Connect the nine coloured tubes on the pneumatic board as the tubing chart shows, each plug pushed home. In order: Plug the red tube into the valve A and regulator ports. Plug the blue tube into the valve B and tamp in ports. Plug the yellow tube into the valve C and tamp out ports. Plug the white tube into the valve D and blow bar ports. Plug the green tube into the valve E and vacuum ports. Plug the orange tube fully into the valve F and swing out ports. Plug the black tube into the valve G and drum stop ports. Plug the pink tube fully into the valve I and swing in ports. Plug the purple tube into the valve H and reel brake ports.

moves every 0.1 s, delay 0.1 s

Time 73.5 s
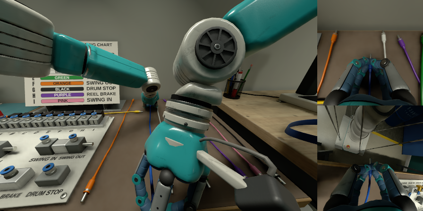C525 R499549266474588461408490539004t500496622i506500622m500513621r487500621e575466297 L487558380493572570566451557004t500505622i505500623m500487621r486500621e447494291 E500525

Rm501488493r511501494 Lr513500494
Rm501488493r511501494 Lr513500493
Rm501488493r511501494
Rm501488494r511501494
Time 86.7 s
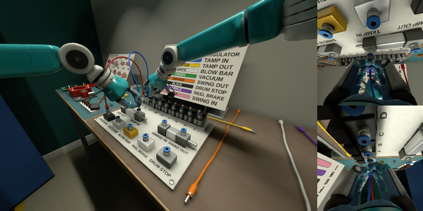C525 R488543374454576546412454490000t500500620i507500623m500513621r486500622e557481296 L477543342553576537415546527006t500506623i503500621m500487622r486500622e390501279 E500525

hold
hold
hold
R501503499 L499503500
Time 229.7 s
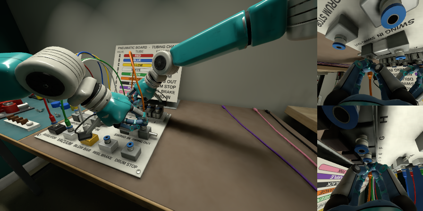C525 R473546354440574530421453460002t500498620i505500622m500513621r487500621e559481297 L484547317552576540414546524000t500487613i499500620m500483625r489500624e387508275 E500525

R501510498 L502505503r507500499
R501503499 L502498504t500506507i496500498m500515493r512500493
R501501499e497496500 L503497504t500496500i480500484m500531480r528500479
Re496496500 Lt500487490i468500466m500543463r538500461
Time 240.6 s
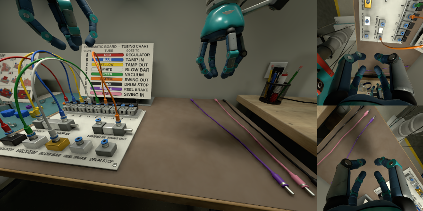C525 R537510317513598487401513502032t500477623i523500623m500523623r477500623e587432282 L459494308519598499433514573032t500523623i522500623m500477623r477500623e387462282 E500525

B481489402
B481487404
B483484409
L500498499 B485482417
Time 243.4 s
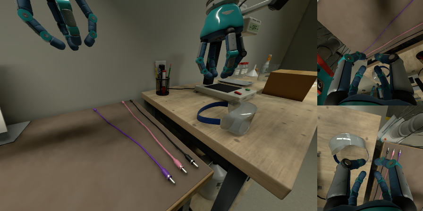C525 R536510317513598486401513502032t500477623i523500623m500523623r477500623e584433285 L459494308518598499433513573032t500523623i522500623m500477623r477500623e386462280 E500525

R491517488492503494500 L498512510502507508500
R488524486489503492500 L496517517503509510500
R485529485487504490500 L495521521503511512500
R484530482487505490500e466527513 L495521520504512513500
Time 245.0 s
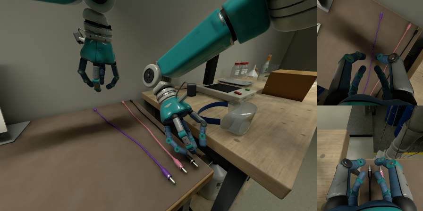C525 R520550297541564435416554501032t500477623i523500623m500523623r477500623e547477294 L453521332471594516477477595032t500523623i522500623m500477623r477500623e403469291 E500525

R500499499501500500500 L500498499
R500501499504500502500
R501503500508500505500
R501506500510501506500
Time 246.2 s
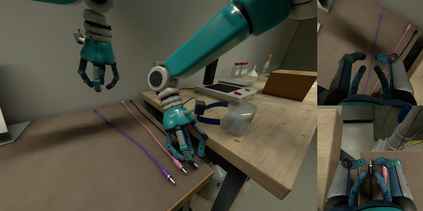C525 R520558297532578447411544511031t500477623i523500623m500522623r478500623e552473295 L453521332472595516477477595032t500523623i522500623m500477623r477500623e403469291 E500525

Rt500503501i496500500m500497501r503500501
Rt500504501i495500500m500496501r504500501
Rt500505500i495500500
Rt500506500i494500500m500495500r505500500
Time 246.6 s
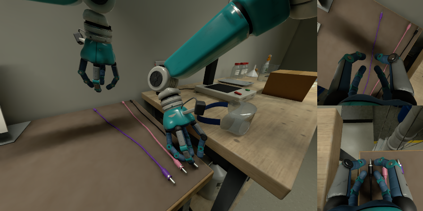C525 R520558297532578447411544511026t500480624i519500623m500519623r481500623e552473295 L453521332472595516477477595032t500523623i522500623m500477623r477500623e403469290 E500525

Rt500506500i494500500m500495500r505500500
Rt500505500i494500500m500495500r505500500
Rt500506500i494500500m500500499r500500499
Rt500506499i494500499m500501499r499500499
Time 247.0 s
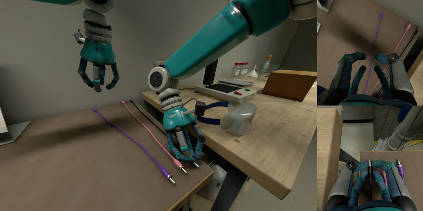C525 R520559297532578447411544511016t500487624i513500624m500516624r485500624e552473295 L453521332472595516477477595032t500523623i522500623m500477623r477500623e403469290 E500525

Rt500506499i494500499
Rt500505500i494500500
Rt500504500i495500500
Rt500505500i494500500
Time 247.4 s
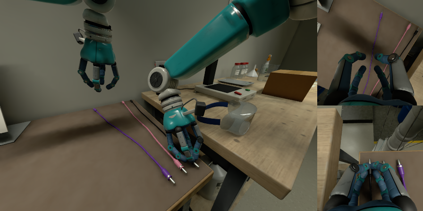C525 R520559297532578447411544510011t500493624i508500624m500517623r484500623e552473295 L453521332472595516477477595032t500523623i522500623m500477623r477500623e403469290 E500525

Rt500504497i494500496m500495498r505500498
Rt500509494i485500490m500487494r514500494
Rt500505496i491500494m500492497r508500497
Rt500505496i491500494m500493497r507500497
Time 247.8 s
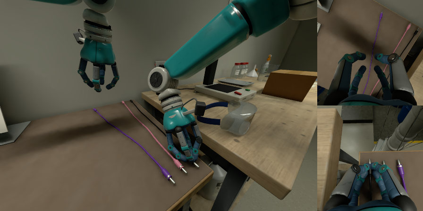C525 R520559297532578447411544510007t500494623i506500623m500515622r486500622e552473295 L453521332472595516477477595032t500523623i522500623m500477623r477500623e403469290 E500525

Rt500506496i490500493m500492496r508500496
Rt500507496i488500493m500490495r509500495
Rt500508495i487500492m500489494r511500494
Rt500509495i486500492m500488494r512500494
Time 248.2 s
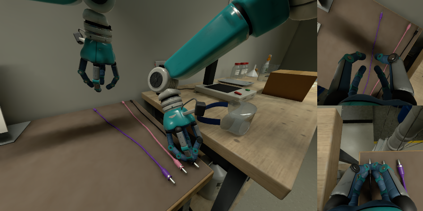C525 R520559297532578447411544510007t500494622i506500623m500514622r486500622e552473295 L453521332472595516477477595032t500523623i522500623m500477623r477500623e403469290 E500525

Ri485500490m500487493r513500493
R500496499t500510494i484500490m500486493r514500493
R500492498500500501500t500511494i483500489m500485492r515500492 L501500501501500501500
R503489495501500503500t500512493i482500488m500484491r516500491 L504502506502502502500
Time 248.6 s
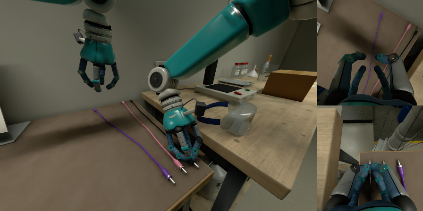C525 R520558297532578447411544510006t500495622i506500622m500514622r487500622e553472295 L453521332471594516477477595032t500523623i522500623m500477623r477500623e404469291 E500525

R506488492501499505500t500512492i481500487m500483490r517500490 L508506511504505504500
R509490488501497509500t500513491i480500485m500482489r518500489 L514511519507508506500
R512492483501496512500i479500485m500481489r519500489e528481502 L517515526508510509500
R514493480502496514500 L520517529509511510500
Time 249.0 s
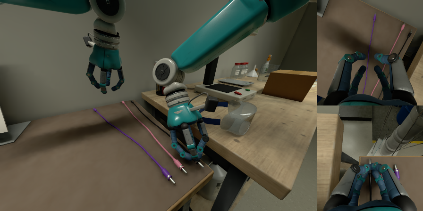C525 R523554293525582449406534508005t500496622i506500622m500514621r487500622e563464297 L457525339466591525487469594032t500523623i522500623m500477623r477500623e412471293 E500525

R514494479502496514500 L521518530511512510500
R514494479502496514500r518500489 L521519531511513510500
R514495479502496514500 L521519531510513510500
R514495479502495515500 L521519531510513510500
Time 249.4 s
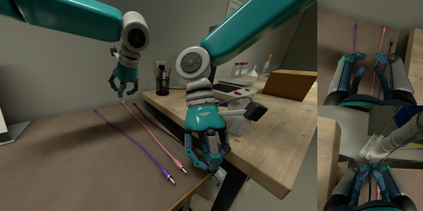C525 R529552284511587452401514503005t500496622i506500622m500513621r487500621e579458295 L465534353459580544510456589032t500523623i522500623m500477623r477500623e427476295 E500525

R514495480502495514500e533492492 L519520531511513510500
R512495483501497511500 L514522528509511508500
R508496487501498509500 L509524524507508506500
R505497492 L503522517504505504500
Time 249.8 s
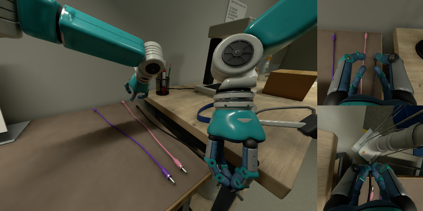C525 R534550277496589455400494497004t500496622i506500622m500513621r487500621e591456292 L473542367458567561531447579032t500523623i522500623m500477623r477500623e440484294 E500525

R503498496500499502500 L500517510502502502500
L498509504
L499502500
hold
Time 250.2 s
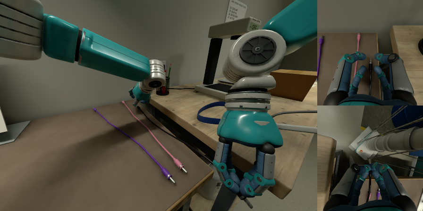C525 R535550275494589455400491496004t500496622i506500622m500513621r487500621e593456292 L473549371458564564535446577032t500523623i522500623m500477623r477500623e444488293 E500525

hold
hold
hold
hold
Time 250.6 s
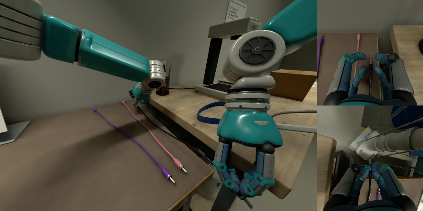C525 R535550275494589455400491496004t500496622i506500622m500513621r487500621e593456292 L473549371458564564535446577032t500523623i522500623m500477623r477500623e443488293 E500525

R500499500
hold
R500499499
hold
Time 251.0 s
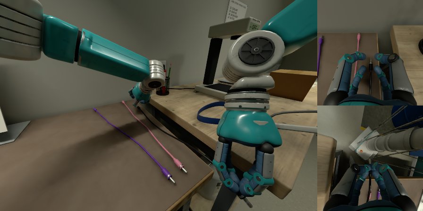C525 R535550276494589455400491496004t500496622i506500622m500513621r487500621e593456292 L473549371458564564534446577032t500523623i522500623m500477623r477500623e443488293 E500525

L500499499
L500505501
L501512502500501500500
L501516501
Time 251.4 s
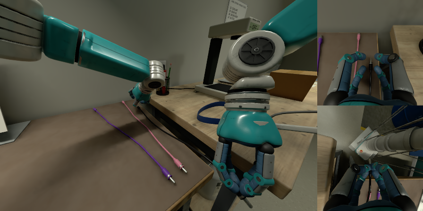C525 R535550276494589455400491496004t500496622i506500622m500513621r487500621e593456292 L473551372458564564535446577032t500523623i522500623m500477623r477500623e445490292 E500525

L501516500
L500513500
L500510500
Lr500500501
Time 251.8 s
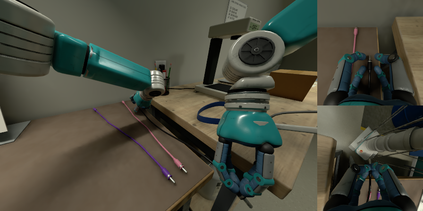C525 R535550276494589455400491496004t500496622i506500622m500513621r487500621e593456292 L473557372458564564535446577031t500523623i522500623m500478622r478500622e448494291 E500525

L499504499m500499501
hold
Lm500498502r497500502
Lm500497502
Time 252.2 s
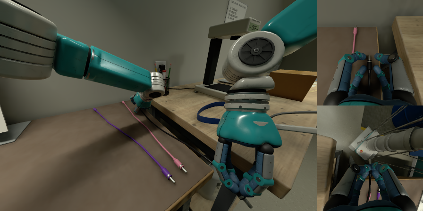C525 R535550276494589455400491496004t500496622i506500622m500513621r487500621e593456292 L473557372458564565535446576030t500523623i522500623m500479622r480500622e448494291 E500525

Lt500499500i499500500r497500502
Lt500495500i495500500m500503501r503500501
hold
Lt500495500i495500500m500504501r504500501
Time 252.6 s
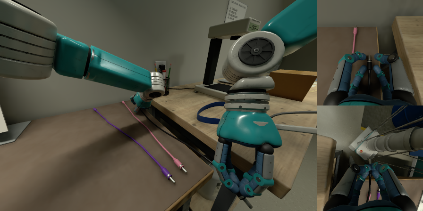C525 R535550276494589455400491496004t500496622i506500622m500513621r487500621e593456292 L473558372459564564535446576026t500520623i520500623m500481623r481500623e448495291 E500525

Lt500495500i494500500m500504501r504500501
Lt500495500i495500500m500498501r499500501
Lt500495500i494500500m500498500r498500500
Lt500495500i494500500
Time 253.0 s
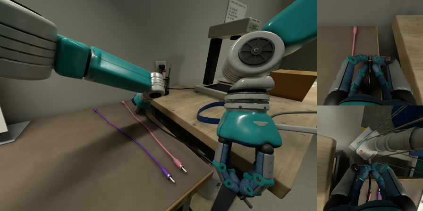C525 R535550276494589455400491496004t500496622i506500622m500513621r487500622e593456292 L473558372459564564535446576017t500514623i514500624m500484623r484500623e448495291 E500525

Lt500495500i494500500
Lt500495500i494500500
Lt500495500i494500500
Lt500494500i494500499
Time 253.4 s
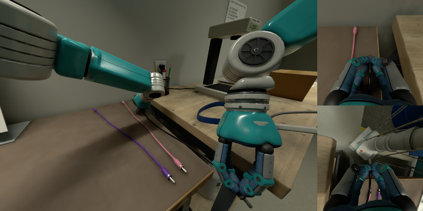C525 R535550276494589455400491496004t500496622i506500622m500513621r487500622e593456292 L473558372459564564535446576011t500508624i508500624m500484622r484500622e448495291 E500525

Lt500498499i496500498m500501500r501500500
Lt500493495i488500492m500508496r509500496
Lt500488491i481500487m500516492r516500492
Lt500485489i477500483m500521488r521500488
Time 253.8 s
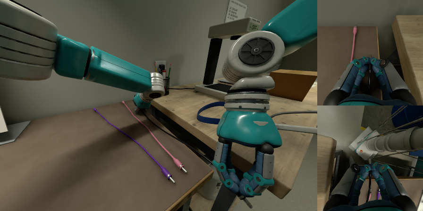C525 R535550276494589455400491496004t500496622i506500622m500513621r487500622e593456292 L473558372459564564535446577008t500506623i506500623m500485622r485500622e448495291 E500525

Lm500519489
Lt500486491
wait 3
R500496500 L501495498
R500491500 L502487495
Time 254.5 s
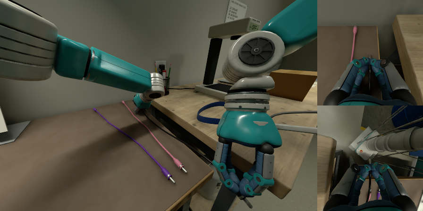C525 R535550276494589455400491496004t500496622i506500622m500513621r487500622e593456292 L473558372458564564535446577005t500505622i505500623m500487621r487500621e448495291 E500525

R500485500501500501500 L504475492500500499500
R500479500502500501500 L506465490499499498500e487473508
R500478502503499502500 L505465490497498495500
R500482506505499503500 L503469493494497492500
